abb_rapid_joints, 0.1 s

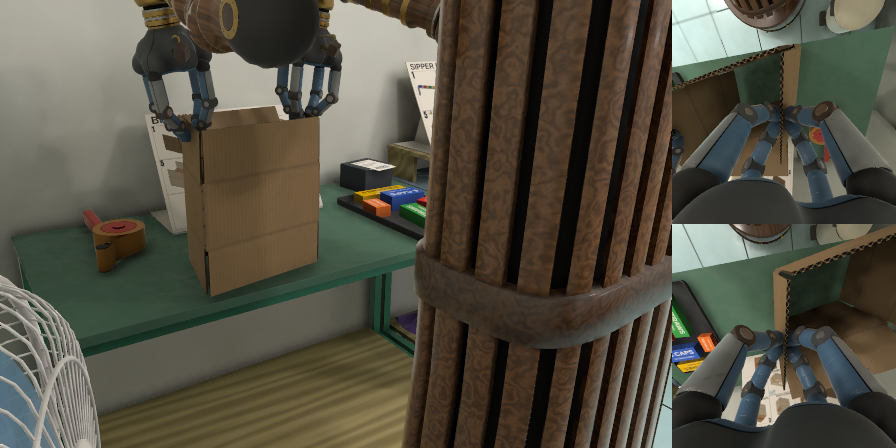R joints 48 6 -66 105 12 -103 -10, 546 -94 1098, 3 13 -99, 86 51 9, 5, tips 0 -13 176, 12 1 176, 1 12 176, -12 -2 176. L joints 18 2 -22 106 11 -109 -52, 532 166 1100, -4 -16 -99, -52 85 -12, 7, tips 0 14 177, 13 0 177, 1 -13 177, -13 1 177. Torso joints 763. Base. Camera -447 615 1296, 73 -59 -33, -62 -78 1
T_ROB_R: MoveAbsJ [48.0,5.6,-65.8,105.0,11.6,-102.8,-10.0], vmax, fine, tool0;
T_ROB_R: g_MoveTo 4.9;
T_ROB_R: Set_thumb [0.0,-12.5,176.2];
T_ROB_R: Set_index [12.2,0.7,175.8];
T_ROB_R: Set_middle [0.6,12.0,175.8];
T_ROB_R: Set_ring [-11.7,-1.5,176.0];
T_ROB_L: MoveAbsJ [18.1,1.6,-22.2,106.1,10.7,-108.6,-51.5], vmax, fine, tool0;
T_ROB_L: g_MoveTo 6.9;
T_ROB_L: Set_thumb [0.0,13.7,177.3];
T_ROB_L: Set_index [12.6,-0.4,177.1];
T_ROB_L: Set_middle [0.7,-12.8,177.2];
T_ROB_L: Set_ring [-12.9,0.7,176.6];
Set_torso [763.3];
Set_base [0.0,0.0,0.0];

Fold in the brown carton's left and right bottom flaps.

T_ROB_R: MoveAbsJ [43.8,13.4,-66.8,100.5,19.0,-102.1,-17.2], vmax, fine, tool0;
T_ROB_R: g_MoveTo 0.0;
T_ROB_R: Set_thumb [0.0,-3.4,171.0];
T_ROB_R: Set_index [-2.8,-3.2,166.7];
T_ROB_R: Set_middle [-2.1,-2.9,166.7];
T_ROB_R: Set_ring [3.3,4.5,167.0];
T_ROB_L: MoveAbsJ [18.2,-2.3,-21.5,109.9,9.7,-106.7,-39.3], vmax, fine, tool0;
T_ROB_L: g_MoveTo 0.0;
T_ROB_L: Set_thumb [0.0,7.8,174.3];
T_ROB_L: Set_index [4.4,2.3,172.1];
T_ROB_L: Set_middle [-1.6,-3.7,172.1];
T_ROB_L: Set_ring [-7.1,-4.1,173.5];
Set_base [0.1,0.0,0.0];
